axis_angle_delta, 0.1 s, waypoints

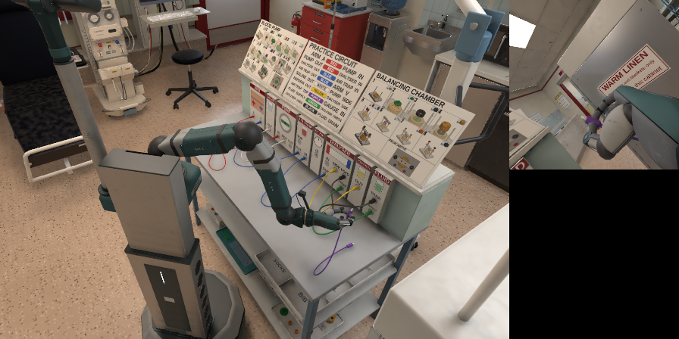R 45 -696 1092, 54 -84 2, -83 -53 16, 1, tips 18 35 106, 19 57 108, 6 45 62. Base. Camera -825 -526 1978, 75 16 -64, 21 -98 0

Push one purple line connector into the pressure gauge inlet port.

position: 0.4 3.1 7.0; rotation: -0.64 -0.75 0.17 10.9; gripper: 0.0; thumb: 0.2 1.8 -1.0; index: 0.4 -1.8 -1.2; middle: 0.0 0.0 0.0
base: 0.0 0.0 0.0
